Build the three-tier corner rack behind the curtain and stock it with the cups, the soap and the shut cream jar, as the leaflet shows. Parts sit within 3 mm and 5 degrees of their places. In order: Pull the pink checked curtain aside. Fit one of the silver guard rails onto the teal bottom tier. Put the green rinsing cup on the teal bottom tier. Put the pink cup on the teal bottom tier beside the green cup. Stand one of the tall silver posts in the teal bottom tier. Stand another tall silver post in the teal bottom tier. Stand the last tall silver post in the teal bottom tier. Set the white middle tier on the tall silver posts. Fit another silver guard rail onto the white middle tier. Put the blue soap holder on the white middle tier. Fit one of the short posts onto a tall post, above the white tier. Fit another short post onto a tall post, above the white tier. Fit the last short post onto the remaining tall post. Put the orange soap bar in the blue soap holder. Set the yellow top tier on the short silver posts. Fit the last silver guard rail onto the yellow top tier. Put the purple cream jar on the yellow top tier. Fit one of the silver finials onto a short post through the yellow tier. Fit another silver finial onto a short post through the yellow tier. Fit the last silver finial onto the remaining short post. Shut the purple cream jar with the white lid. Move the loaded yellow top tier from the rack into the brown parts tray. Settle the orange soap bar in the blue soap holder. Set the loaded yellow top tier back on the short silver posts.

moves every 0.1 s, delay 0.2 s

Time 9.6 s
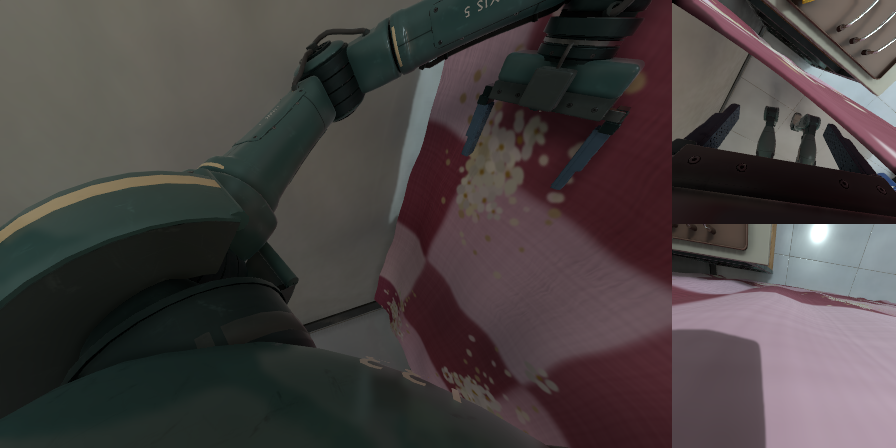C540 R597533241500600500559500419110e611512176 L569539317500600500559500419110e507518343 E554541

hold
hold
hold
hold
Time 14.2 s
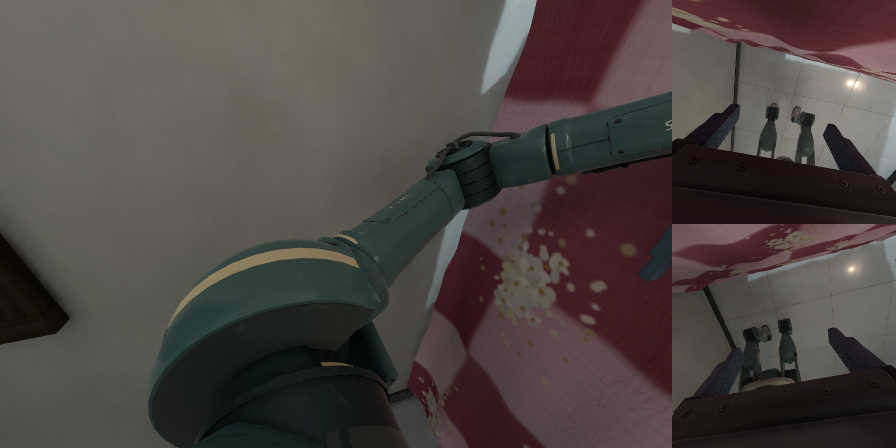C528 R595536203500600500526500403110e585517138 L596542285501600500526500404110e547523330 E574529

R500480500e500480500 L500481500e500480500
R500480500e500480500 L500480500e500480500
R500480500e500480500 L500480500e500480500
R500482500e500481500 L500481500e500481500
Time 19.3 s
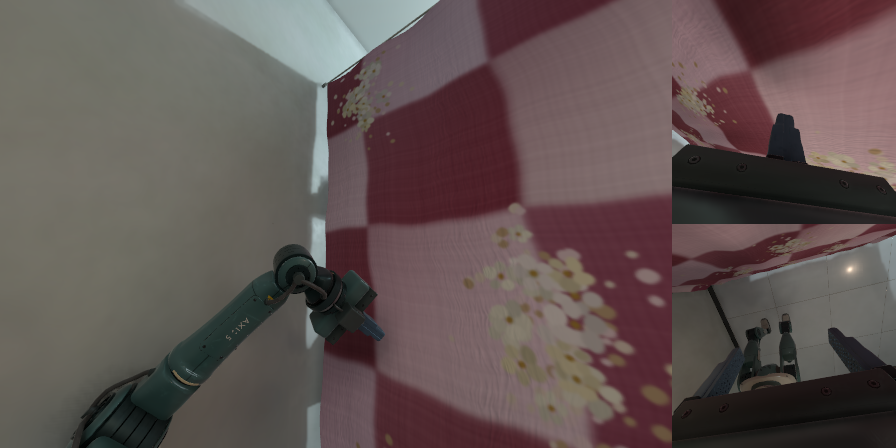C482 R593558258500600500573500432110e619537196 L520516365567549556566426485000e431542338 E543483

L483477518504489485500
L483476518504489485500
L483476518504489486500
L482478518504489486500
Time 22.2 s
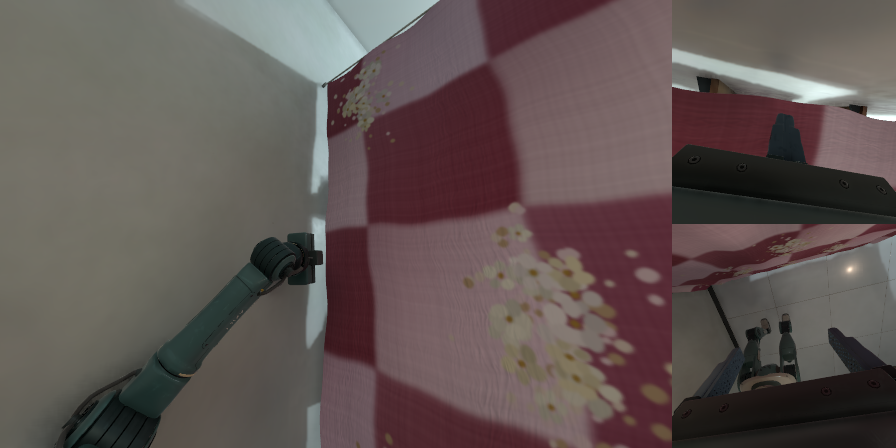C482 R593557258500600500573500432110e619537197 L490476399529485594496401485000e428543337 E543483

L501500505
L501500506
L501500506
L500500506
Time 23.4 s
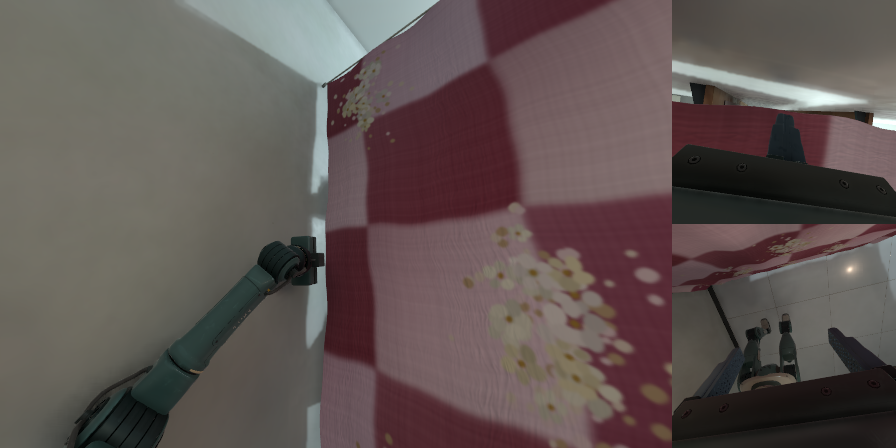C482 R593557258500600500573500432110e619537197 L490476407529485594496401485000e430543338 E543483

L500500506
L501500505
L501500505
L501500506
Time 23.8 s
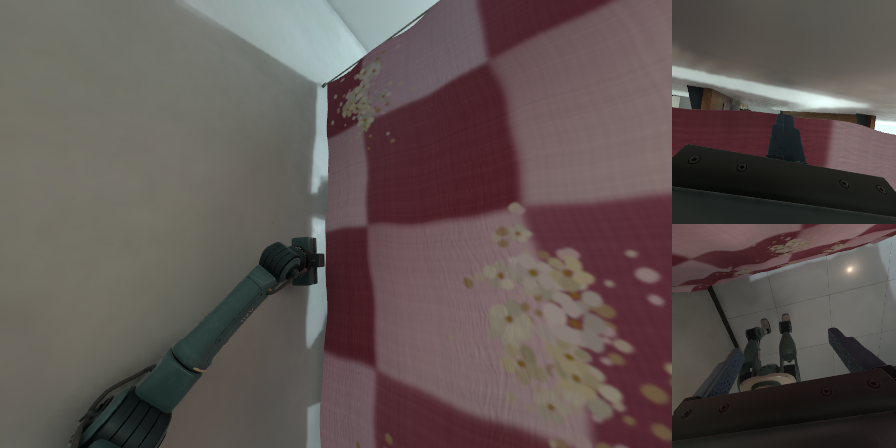C482 R593557258500600500573500432110e619537197 L490476409529485594496401485000e431543338 E543483

L501500506
L501500505
L501500505
L501500506
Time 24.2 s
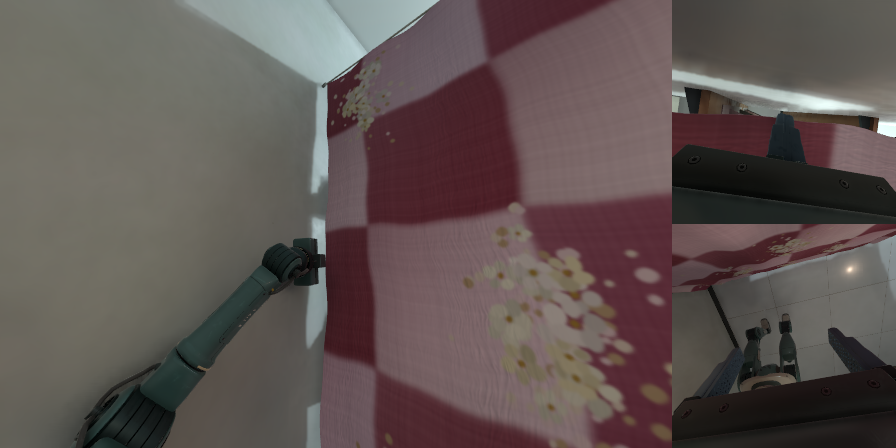C482 R593557258500600500573500432110e619537197 L491476411529485594496401485000e432542339 E543483

L501499506
L502499506
L502499505
L503500505
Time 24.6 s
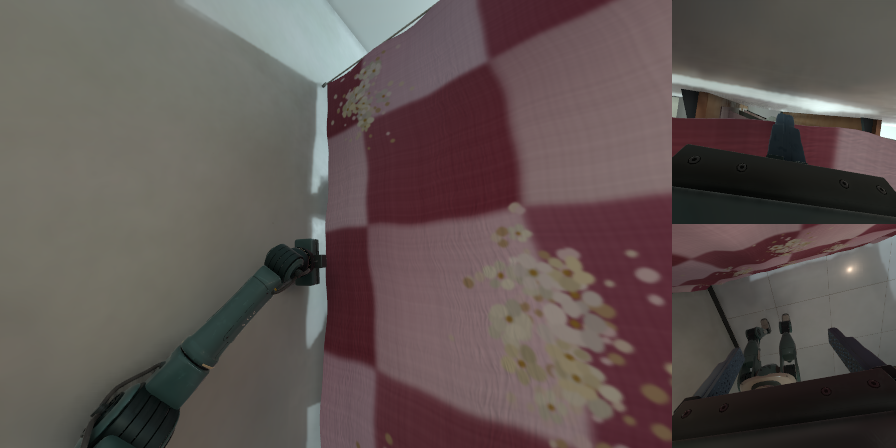C482 R593557258500600500573500432110e619537197 L491476414529485595496401486000e433542339 E543483

L503500505
L503500505
L503500505
L504500505
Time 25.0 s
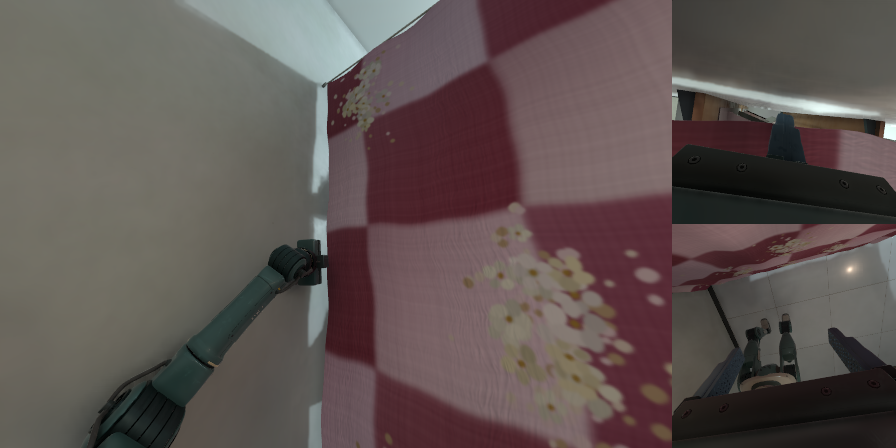C482 R593557258500600500573500432110e619537197 L492476416529485594496401486000e435542339 E543483

L504500505
L504500504
L504500504
L504500505
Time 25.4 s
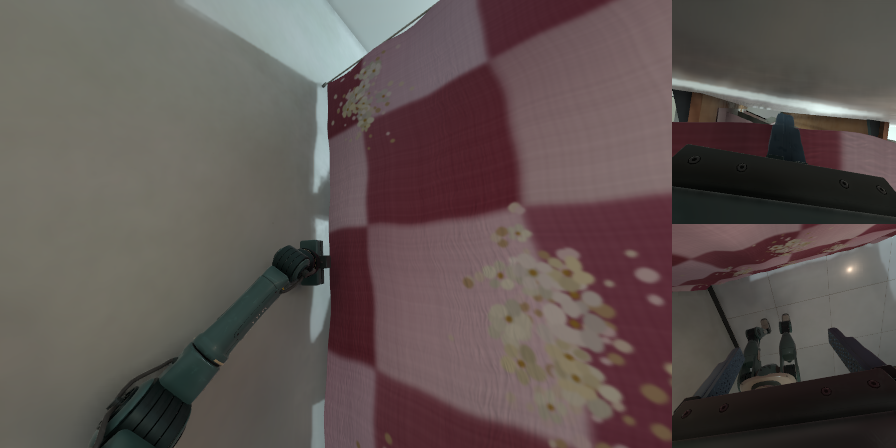C482 R593557258500600500573500432110e619537197 L494476418529485594496401485000e436541340 E543483

L504500505
L504500504
L504500504
L504500505
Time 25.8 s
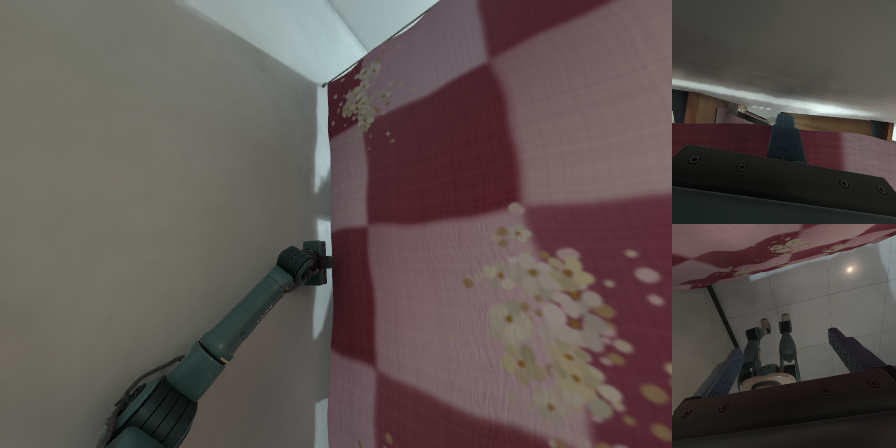C482 R593557258500600500573500432110e619537197 L496476420529485594496401485000e438540340 E543483

L504500505
L503500505
L503500504
L503500504
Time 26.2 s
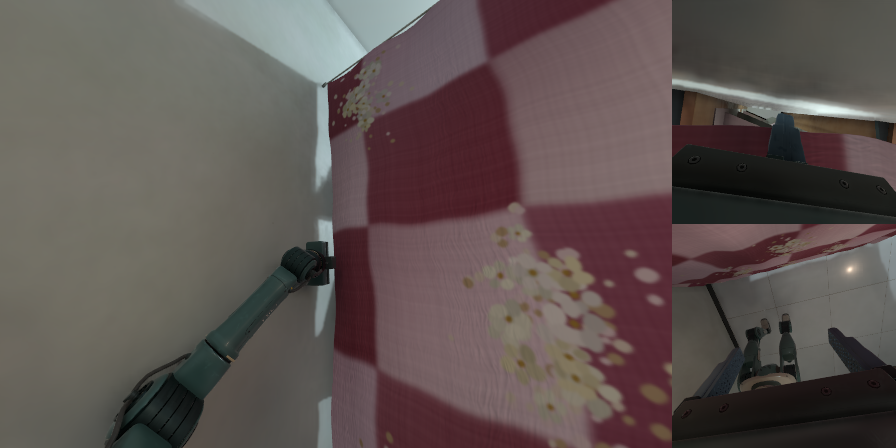C482 R593557258500600500573500432110e619537197 L497476422529485595496401486000e440540341 E543483

L502500503
L501500501
hold
hold
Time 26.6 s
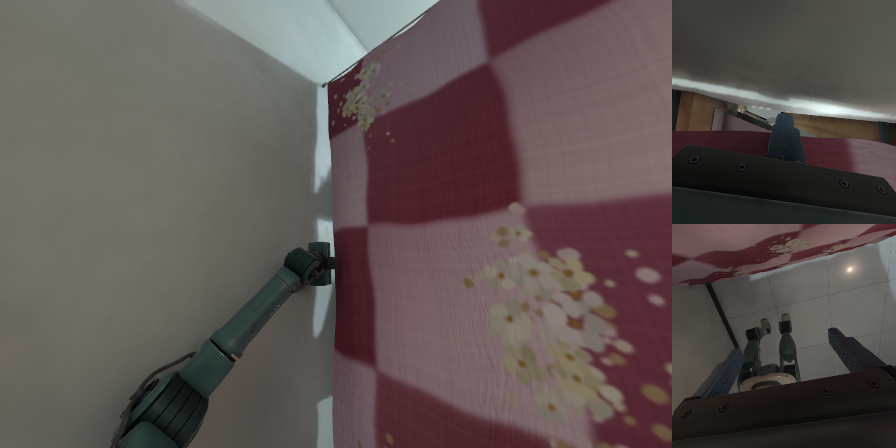C482 R593557258500600500573500432110e619537197 L498476423529485594496401486000e442539341 E543483

hold
hold
hold
hold
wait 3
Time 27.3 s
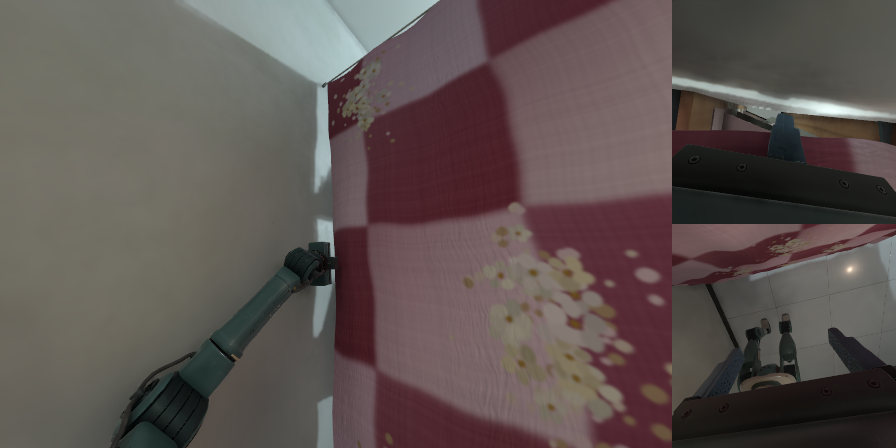C482 R593557258500600500573500432110e619537197 L498476423529485594496401485000e442539341 E543483

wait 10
L504500499499502500500
L507501498499506499500
L511501497500510499500
L513501497500512500500
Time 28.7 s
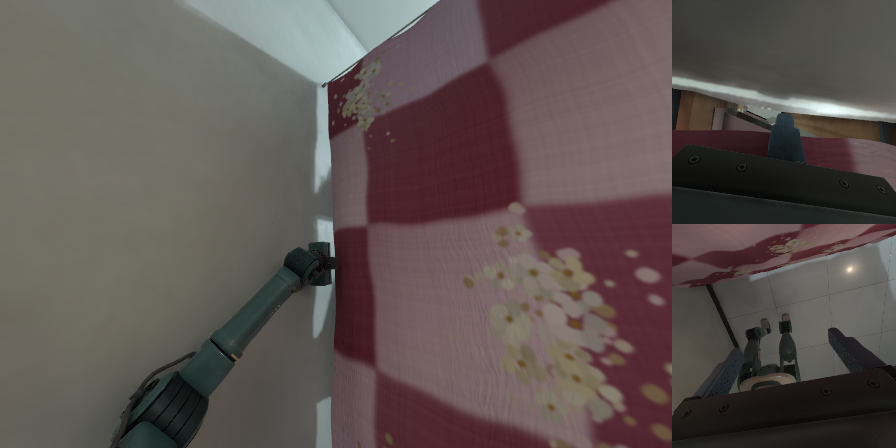C482 R593557258500600500573500432110e619537197 L499476423530485594496401486000e442539341 E543483

L515501496500513500500
L517500494500514500500
L519500493500514500500
L521500491500513500500
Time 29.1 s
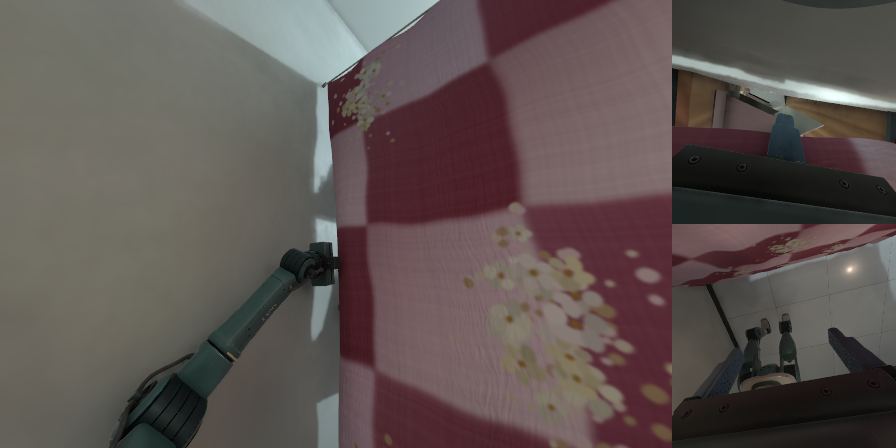C482 R593557258500600500573500432110e619537197 L504476422545485588493401487000e441540341 E543483

L523500490500513500500
L524500489501514500500e504498501
L526499489501514500500
L527499488500513500500
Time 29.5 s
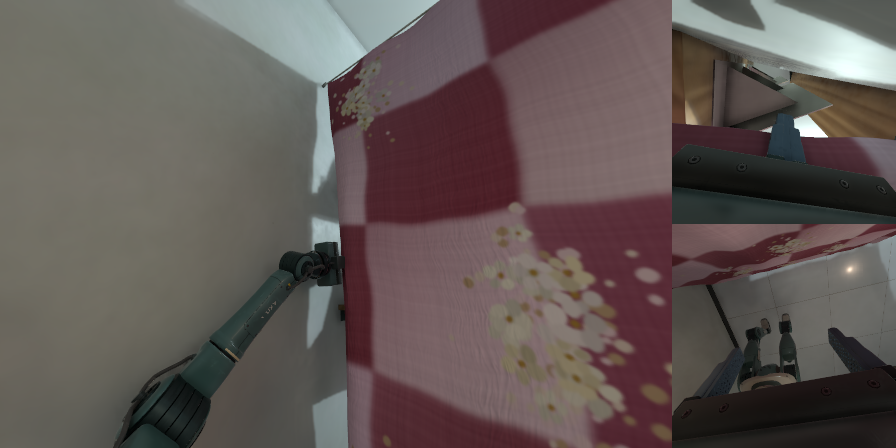C482 R593557258500600500573500432110e619537197 L513476418561485578490401489000e443540342 E543483

L529499486500514500500
L529499486500513500500
L529500485500511500500
L530501483500510500500
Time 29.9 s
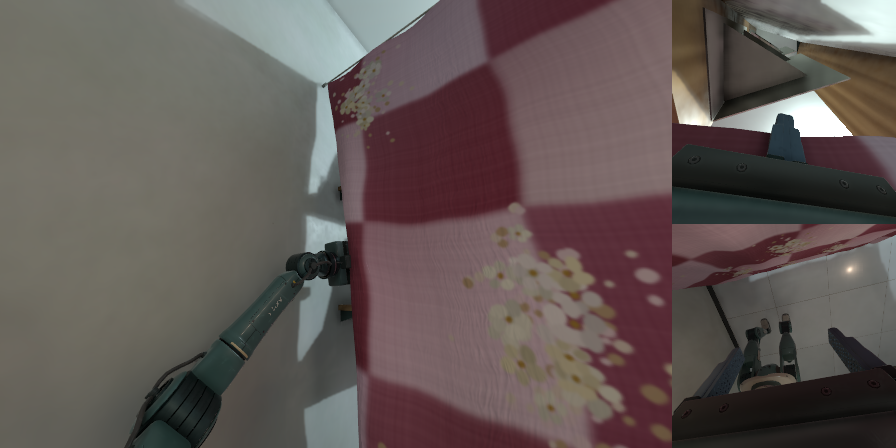C482 R593557258500600500573500432110e619537197 L524476413576485564488401490000e447539343 E543483

L530501481500509500500
L531501481500509500500
L532501480500508500500
L531501481500508500500
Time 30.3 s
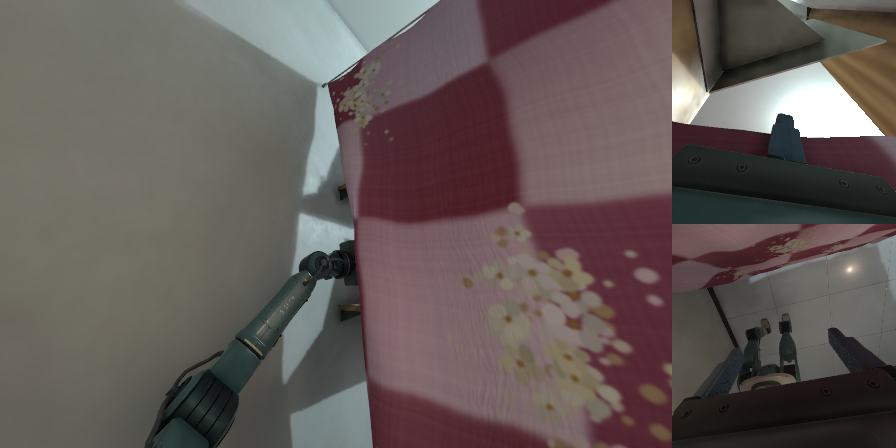C482 R593557258500600500573500432110e619537197 L536476406584485552487401492000e453539343 E543483

L531500481500509500500
L530499483500508500500
L526500485500507500500
L519500487500505500500
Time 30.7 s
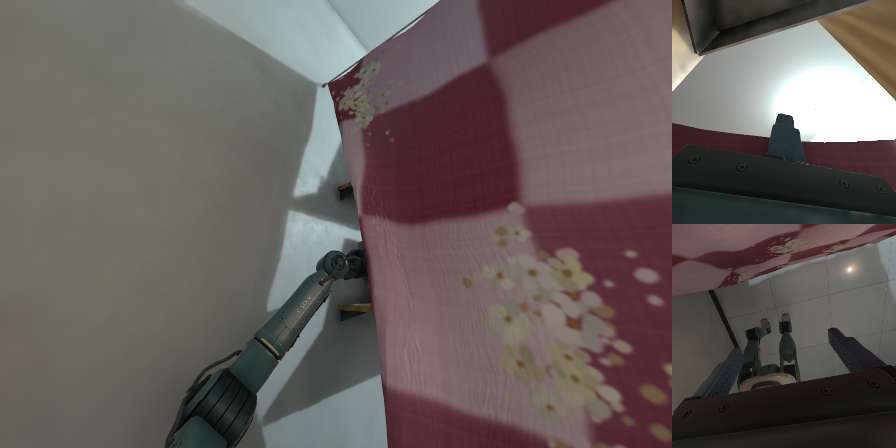C482 R593557258500600500573500432110e619537197 L549476398590485541486401494000e460539344 E543483

L510500492
hold
hold
hold
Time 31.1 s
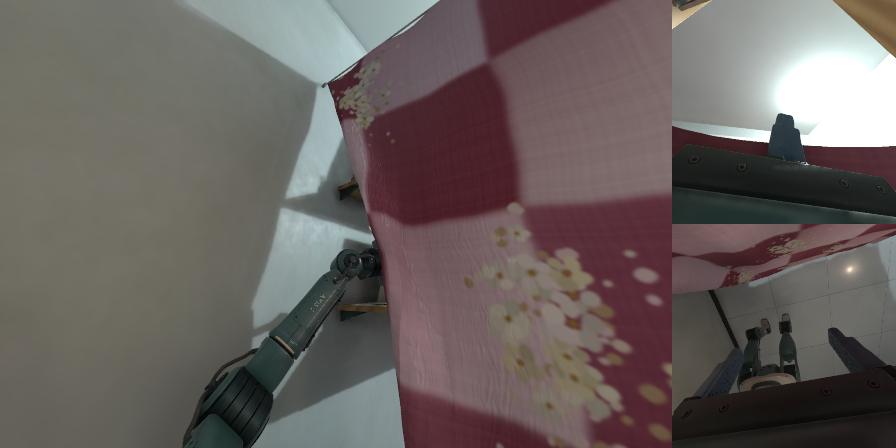C482 R593557258500600500573500432110e619537197 L558476393593485534485401496000e465538344 E543483

hold
hold
hold
hold
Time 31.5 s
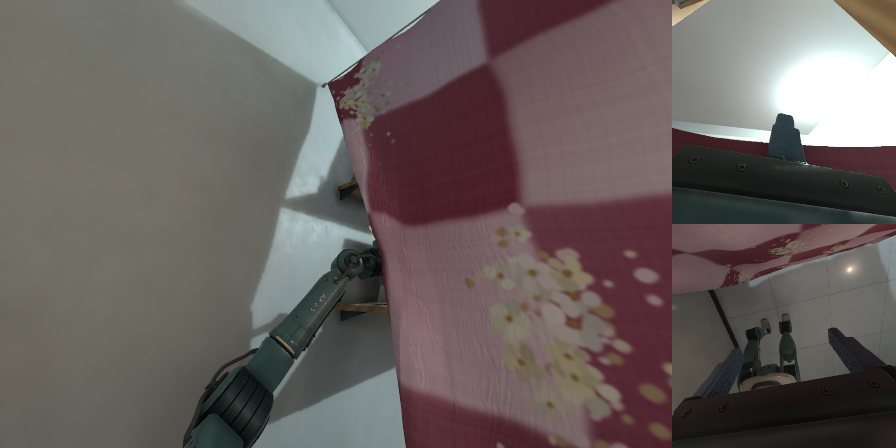C482 R593557258500600500573500432110e619537196 L558476392593485534485401495000e465538344 E543483

hold
hold
hold
hold
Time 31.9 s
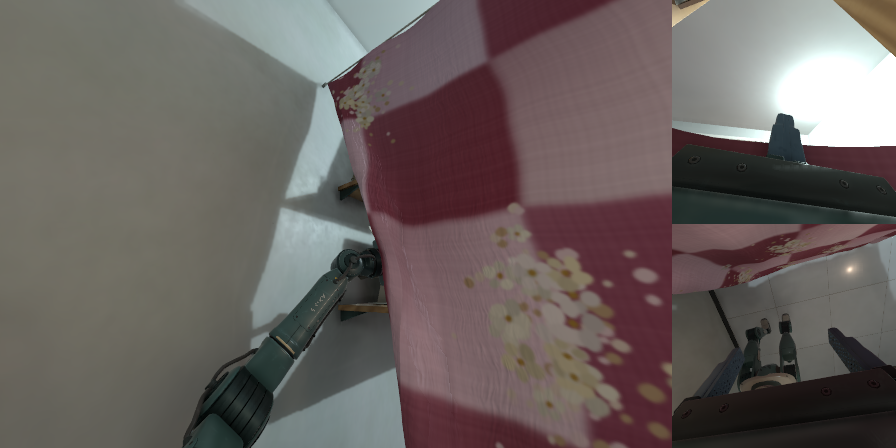C482 R593557258500600500573500432110e619537197 L558476392593485534485401495000e465538344 E543483

hold
hold
hold
hold
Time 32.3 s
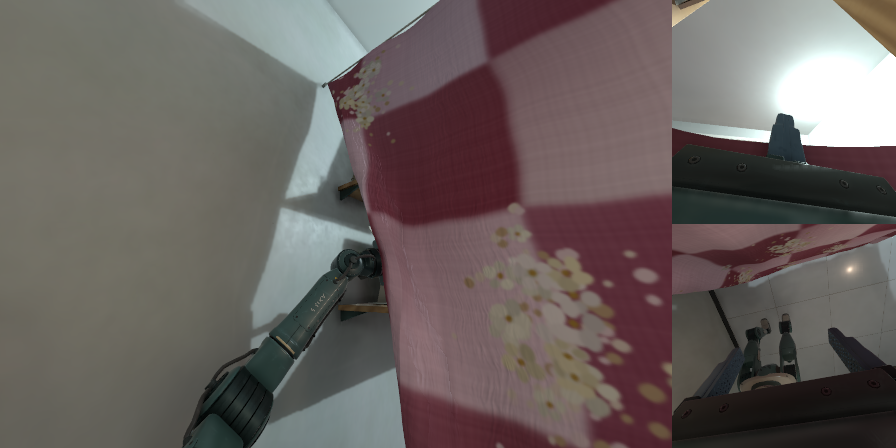C482 R593557258500600500573500432110e619537197 L558476392593485534485401495000e465538344 E543483

hold
hold
hold
hold
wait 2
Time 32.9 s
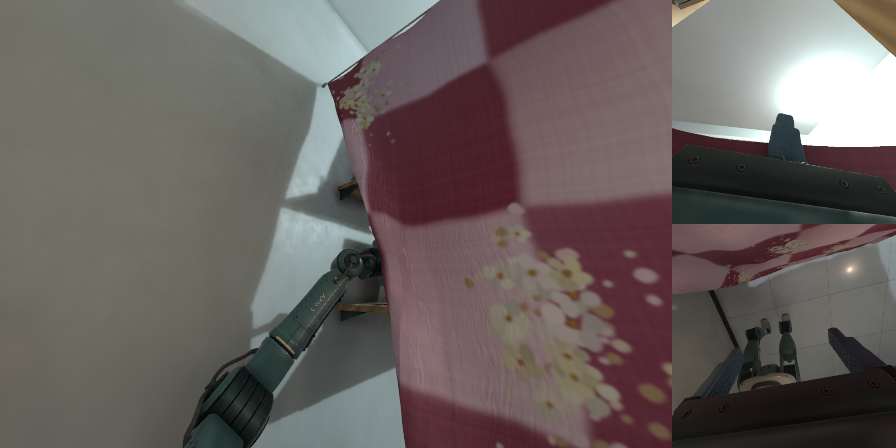C482 R593557258500600500573500432110e619537197 L558476392593485534485401495000e465538344 E543483

L507499494500501500500
L514498486500502500500
L524497476501503500500
L529496471501503500500
L532496467500503500500
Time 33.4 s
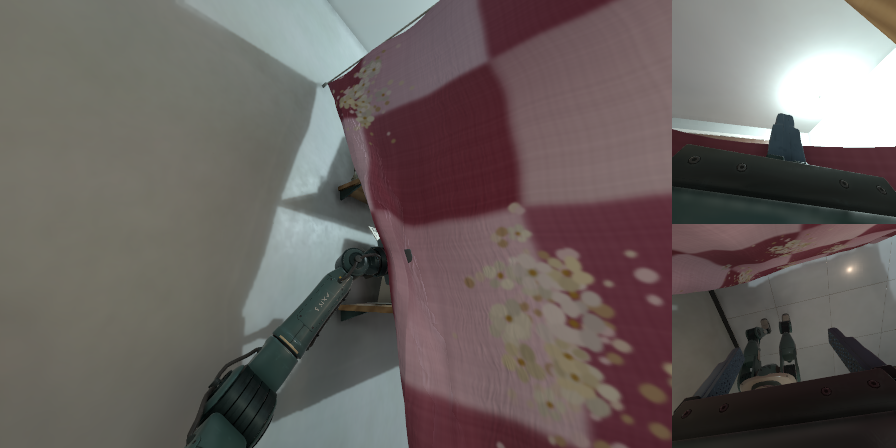C482 R593557258500600500573500432110e619537196 L561476389594485532485401496000e466538343 E543483

L533497466500503501500
L534498466501503500500e515490495
L534498467501503500500
L533498468500504500500
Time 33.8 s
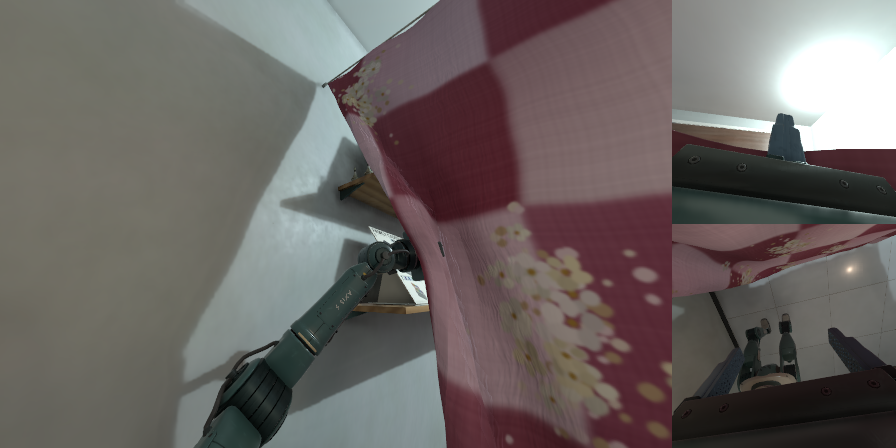C482 R593557258500600500573500432110e619537197 L575474375595485527486401496000e472535342 E543483

L533498467500504500500
L534498466500503500500
L534498465501503500500
L534496465501504500500
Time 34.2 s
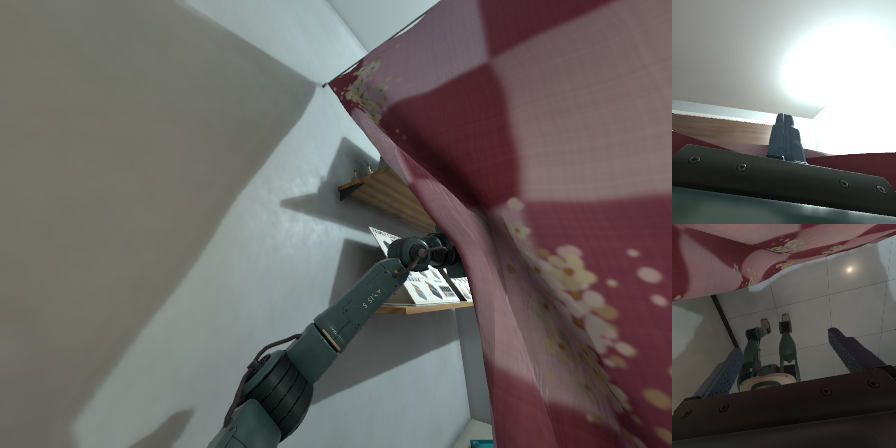C482 R593558258500600500573500432110e619537196 L589474361596485522485401497000e480532339 E543483

L534496467500503501500
L534496467500503501500
L533497466501503500500
L532499465501503500500
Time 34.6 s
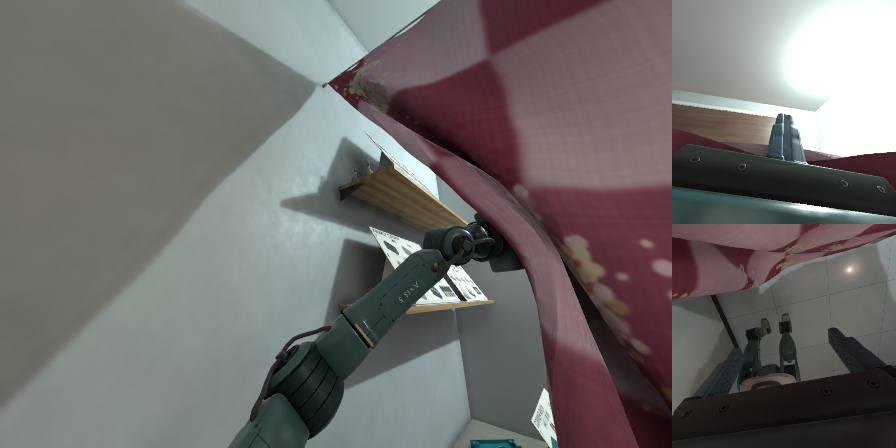C482 R593558258500600500573500432110e619537196 L602472347598486517486401498000e490528333 E543483

L531501464500503500500
L531501464500503500500
L532500464501503500500
L534501464501503500500
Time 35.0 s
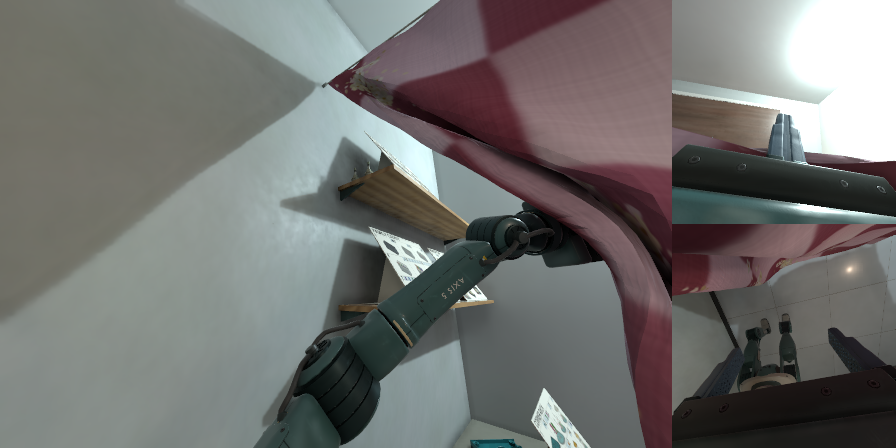C482 R593558258500600500573500432110e619537196 L615471332598485511485401499000e501525326 E543483

L534500466501503500500
L526500472500502500500
L517500478500501500500
L510501487
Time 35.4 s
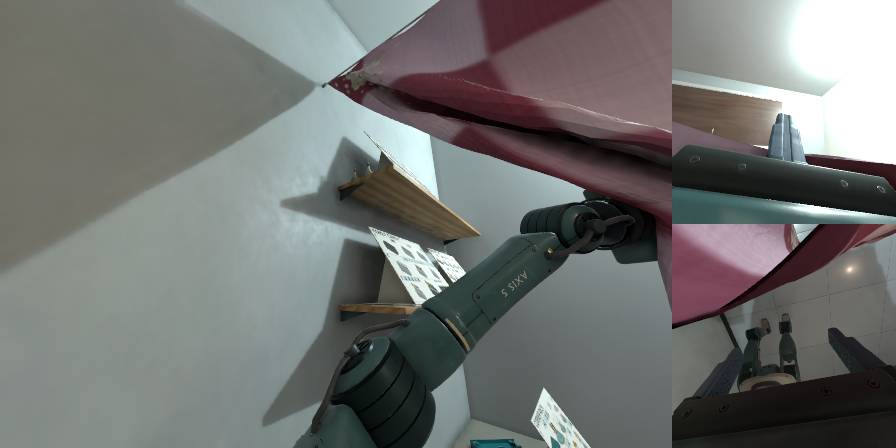C482 R593558258500600500573500432110e619537196 L628471318599485506485401499000e512523315 E543483

hold
hold
hold
hold
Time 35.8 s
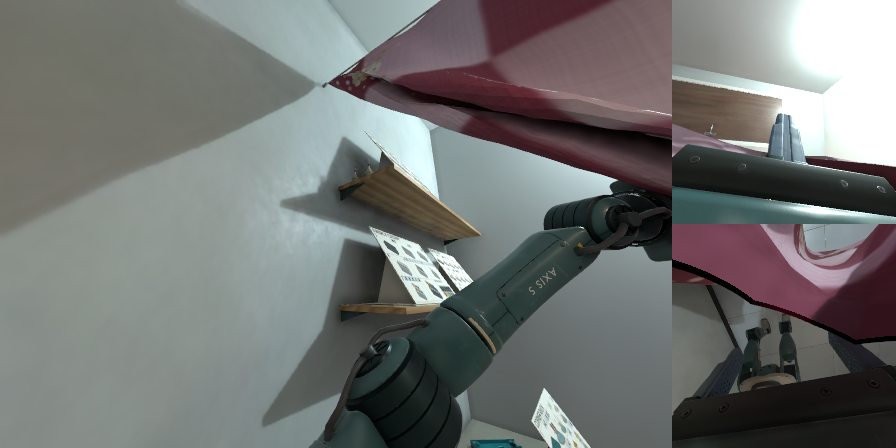C482 R593558258500600500573500432110e619537196 L631471314599485504485401500000e516523310 E543483

hold
hold
E493503
E471514
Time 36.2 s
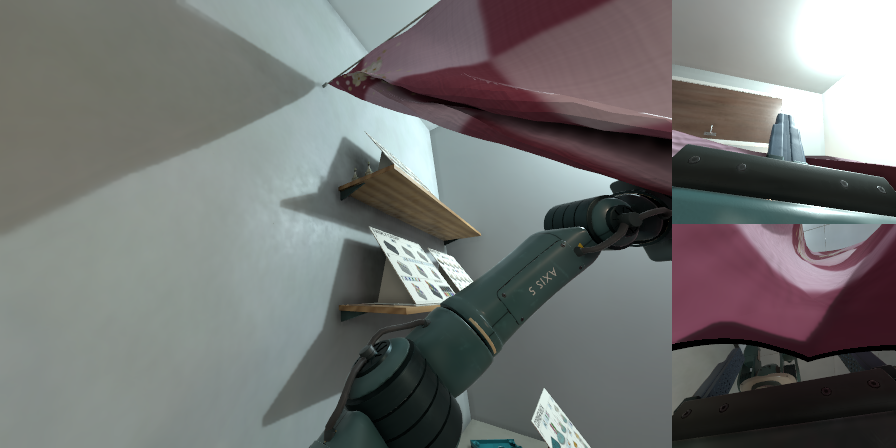C482 R593558258500600500573500432110e619537196 L631471314599485504485401500000e516523310 E543483

E438529
E406544
E387552
E388552
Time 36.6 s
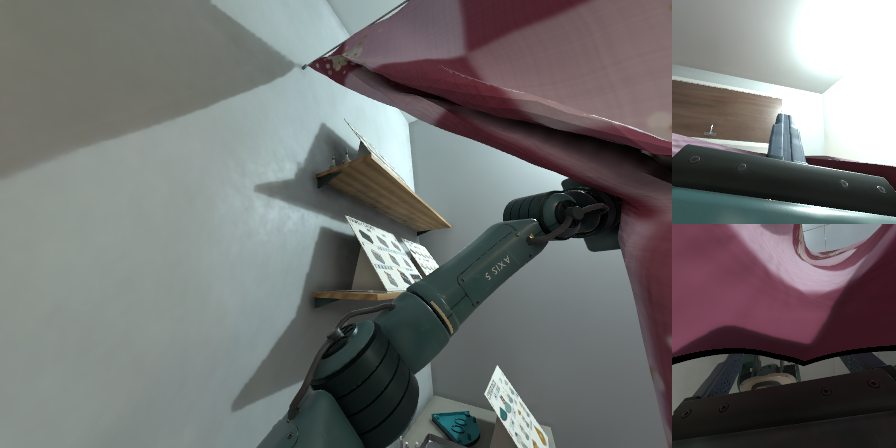C486 R587556270500600500582500443110e622535213 L616470331597485519485401498000e503521311 E535487

E409542
E444526
hold
hold
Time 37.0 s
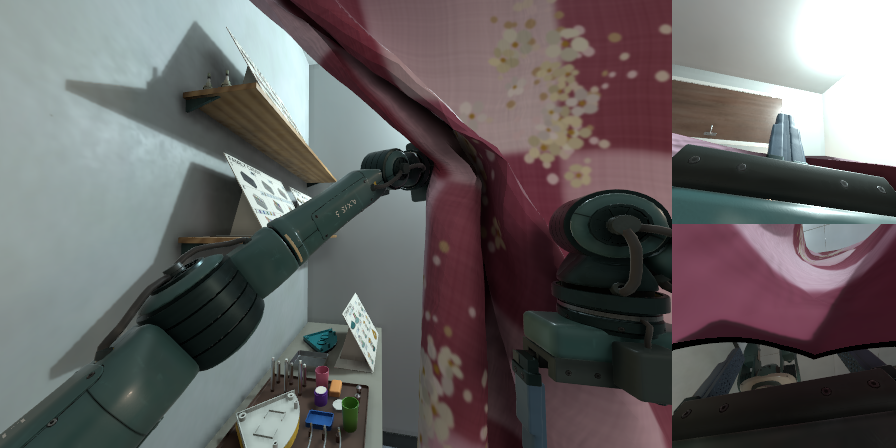C498 R560551301500600500599500484110e616530265 L560465369580485559488401491000e467516302 E509498

hold
hold
hold
hold
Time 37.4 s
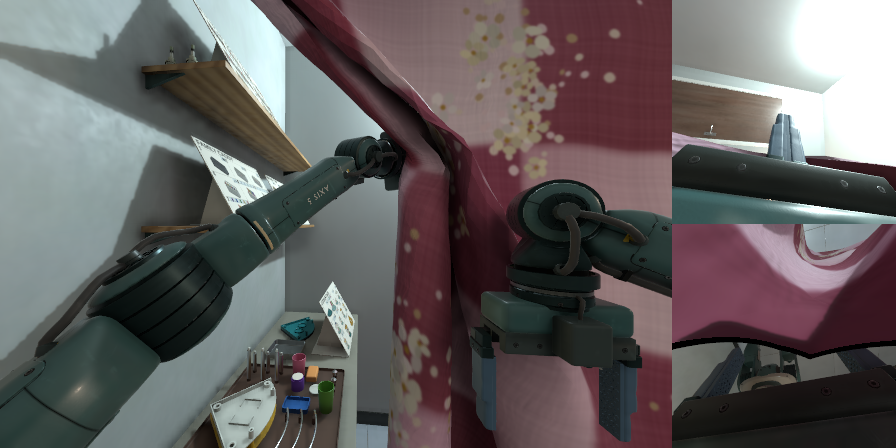C499 R555550305500600500599500489110e614529272 L552464372576485563488401491000e462515300 E506500

hold
hold
hold
hold
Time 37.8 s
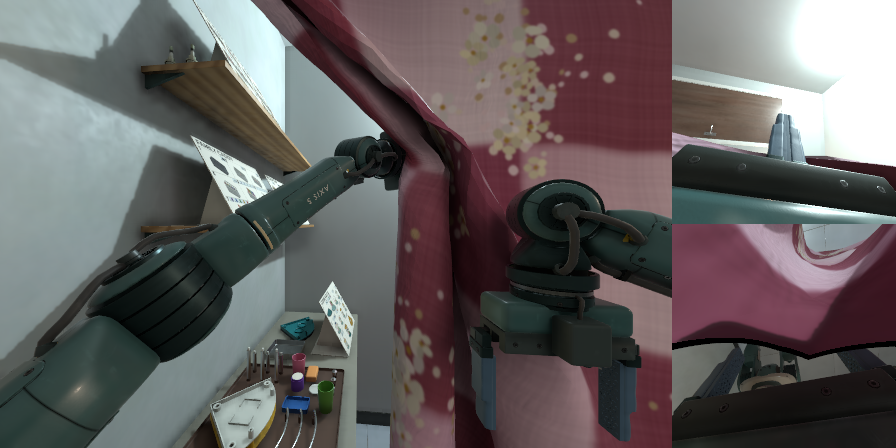C499 R555550305500600500599500489110e614529272 L552464372576485563488401491000e462515300 E506500

hold
hold
hold
hold
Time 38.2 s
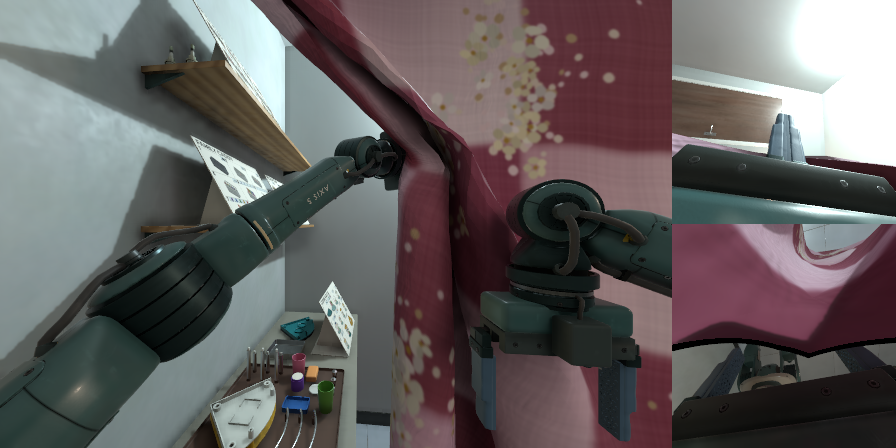C499 R555550305500600500599500489110e614529272 L552464372576485563488401491000e462515300 E506500

hold
hold
hold
hold
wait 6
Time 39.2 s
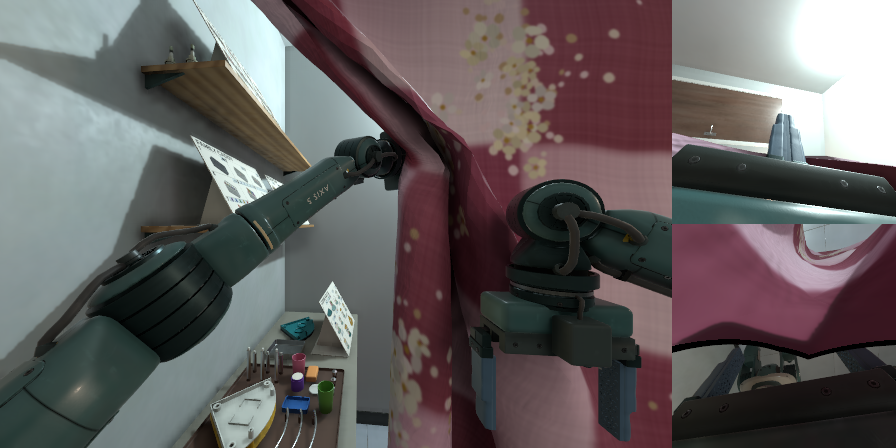C499 R555550305500600500599500489110e614529272 L552464372576485563488401491000e462515300 E506500

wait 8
E508488
E527461
E550429
E566406
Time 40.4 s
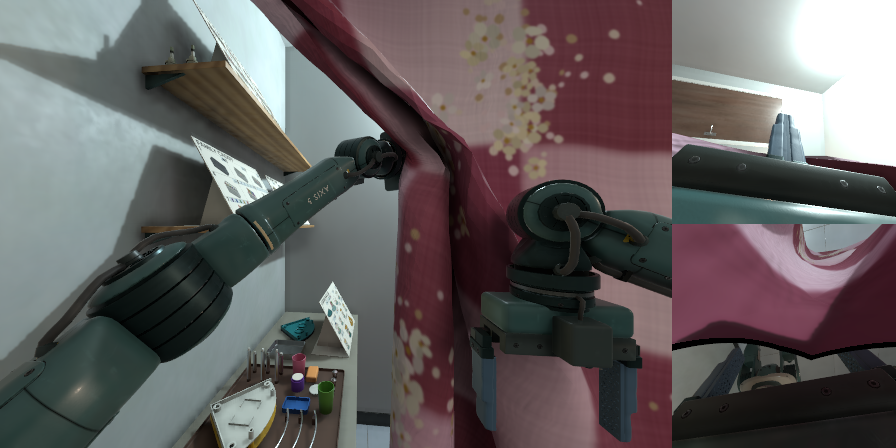C499 R556551304500600500599500489110e614530271 L552464372576485563488401491000e463516300 E506500

E568403
E554423
hold
hold
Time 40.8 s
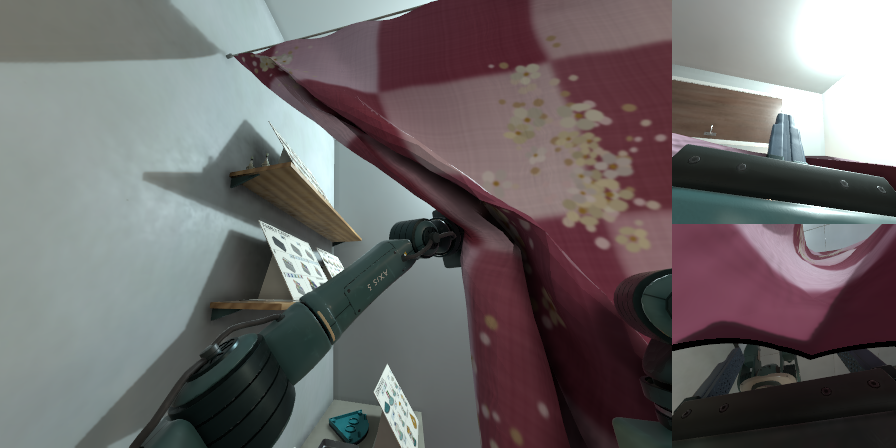C480 R573559292500600500594500466110e622538247 L585472359589485543486401494000e481524310 E519480

hold
hold
hold
hold
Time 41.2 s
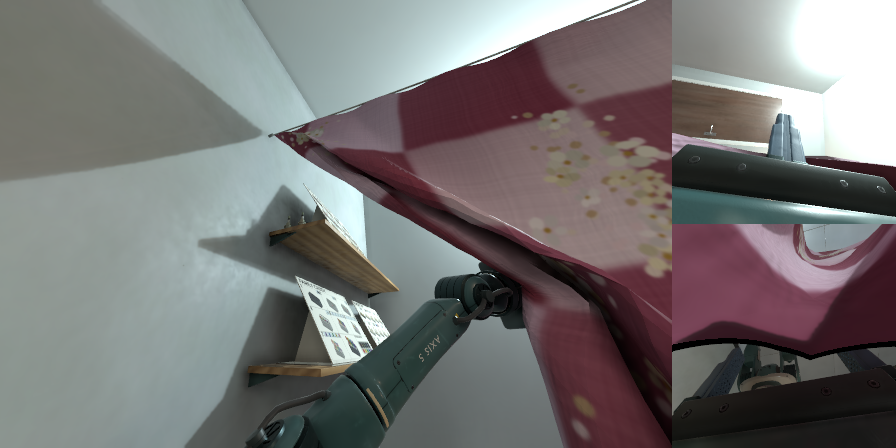C471 R579562286500600500590500456110e623541236 L599476351593485533486401495000e490527314 E526471

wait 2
E498506
E491526
E481557
E469592
E460620
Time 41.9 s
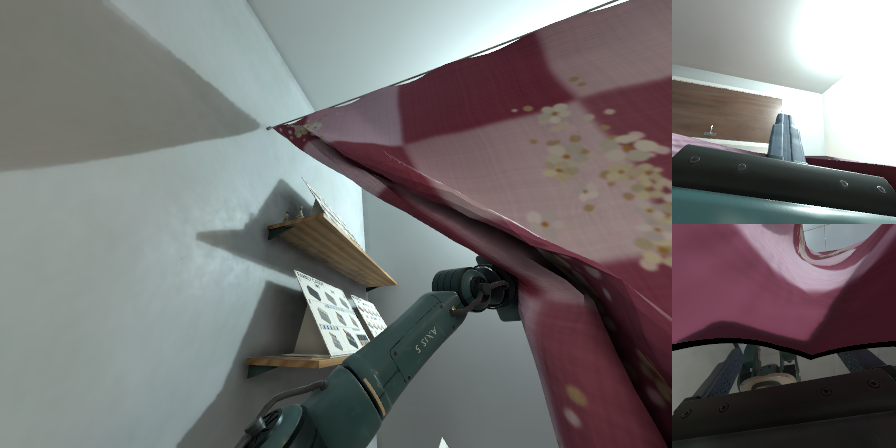C474 R579561287500600500591500458110e623540237 L597475352592485535486401495000e489526313 E525474

E454638
E452643
E455634
E463612
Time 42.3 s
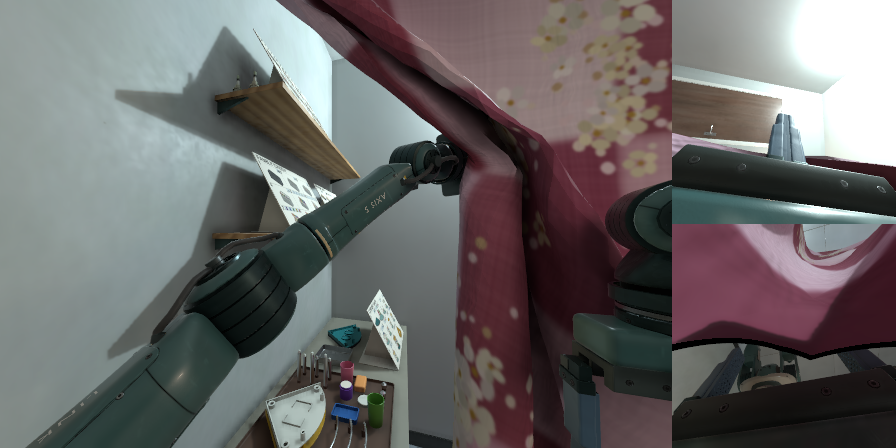C502 R568549294500600500596500473110e620528252 L575463362585485550487401493000e475514305 E515503

E474578
hold
hold
hold
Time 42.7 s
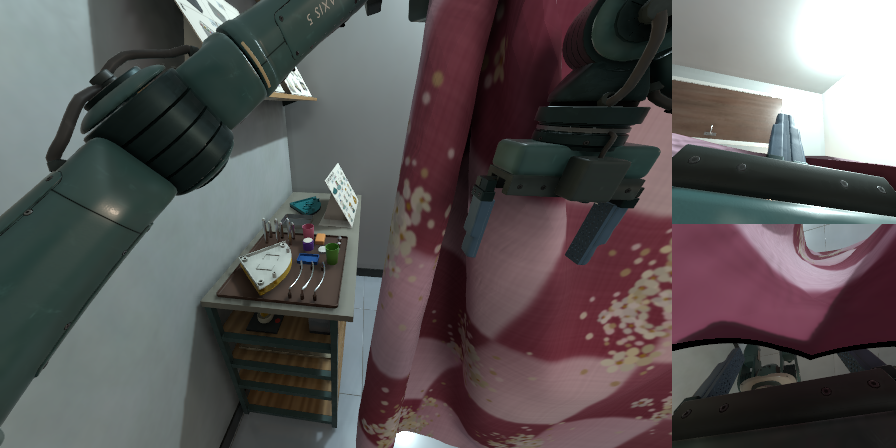C528 R557537305500600500599500488110e614516271 L554451373577485562488401491000e463502302 E507529

hold
hold
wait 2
L495501502
L485502503500497501500
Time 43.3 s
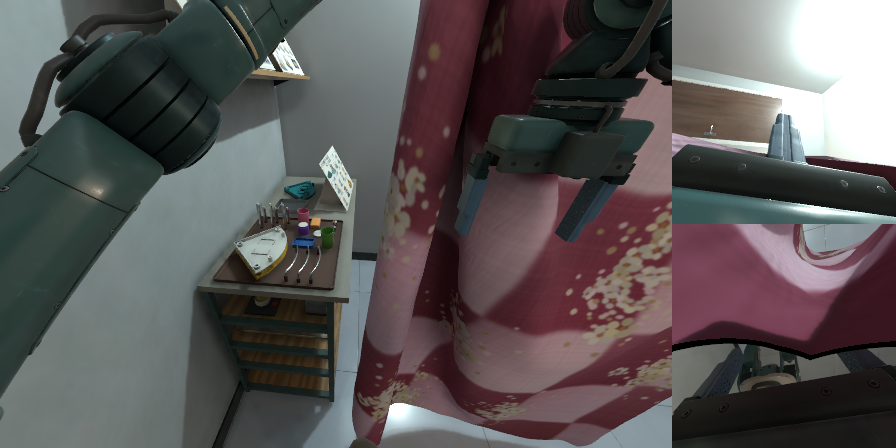C531 R555536306500600500599500489110e614516273 L552450374576485563488401491000e462501301 E506531

L472503504500495501500
L464502503501495501500
L459501504501494500500
L459500505500494500500
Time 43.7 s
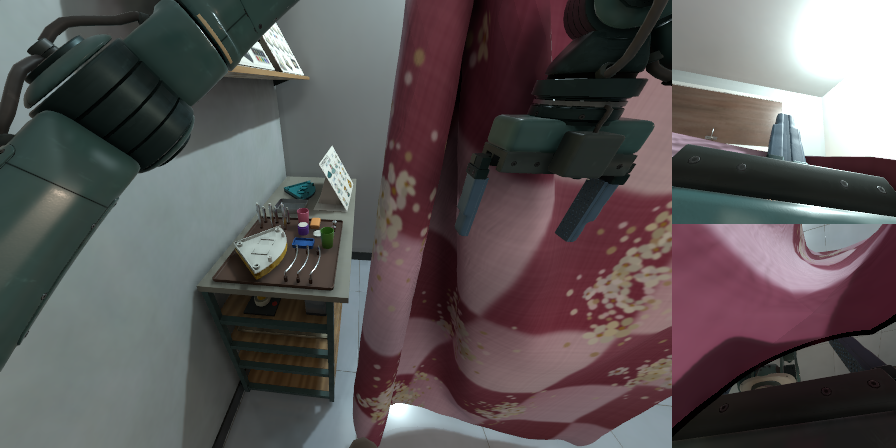C531 R555536306500600500599500489110e613516273 L543451375574485566489401490000e455502303 E506531

L460501505500495500500
L460502504500495500500
L460502504499495501500
L460501503499495501500
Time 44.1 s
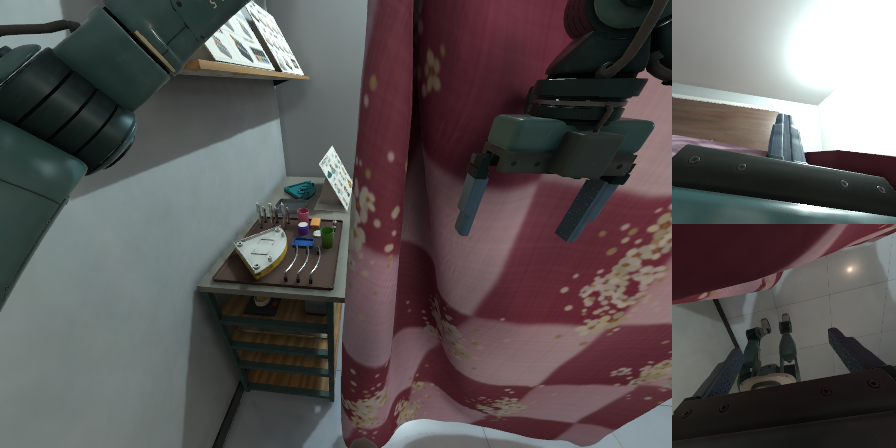C531 R555536306500600500599500489110e613516273 L526452377569484571490401488000e439503305 E506531

L461501502500495500500
L460502502500495500500
L460501503499494500500
L459500503499493501500e474500490
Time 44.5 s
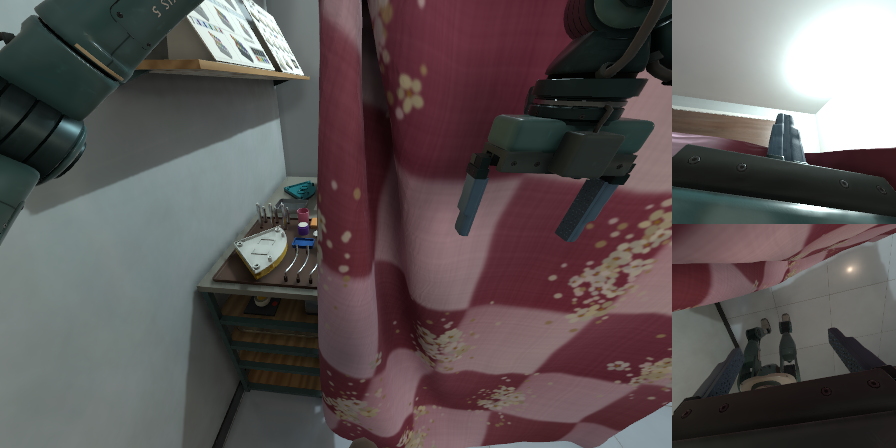C531 R555536306500600500599500489110e613516273 L510453378563484576491401487000e426505304 E506531

L460499501500492501500
L460500500500491500500
L461501499500491500500
L461502499499491500500
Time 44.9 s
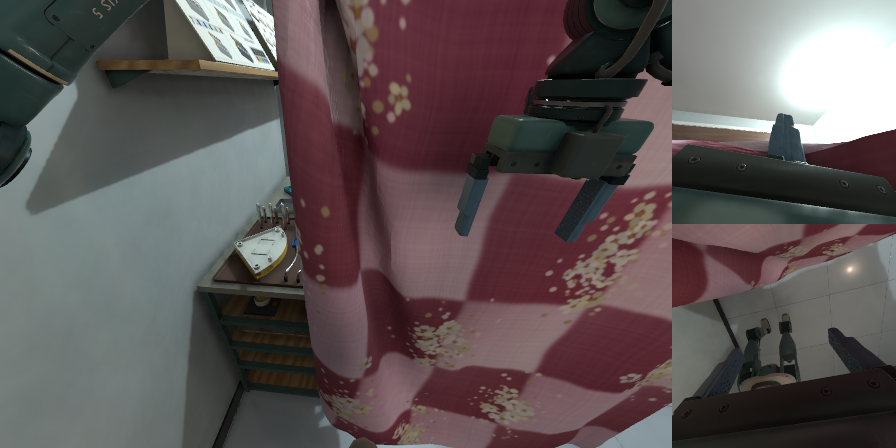C531 R555537306500600500599500489110e613516273 L492453379555485582493401486000e414506300 E506531

L460501498499491500500
L460501498500491500500
L459502499500491500500
L458503501500491500500
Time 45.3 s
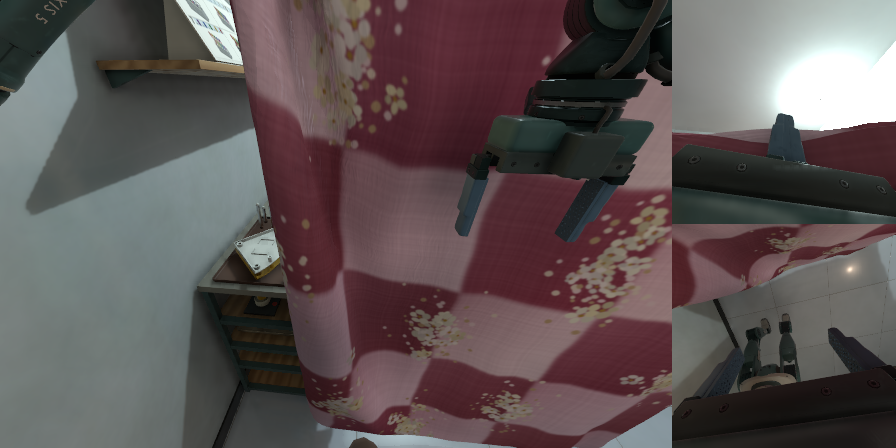C531 R555537306500600500599500489110e613516273 L475453378544485589494401486000e405509296 E506531

L458503502499491500500
L459503501499491500500e484503487
L460501500500491500500
L460500499500491500500
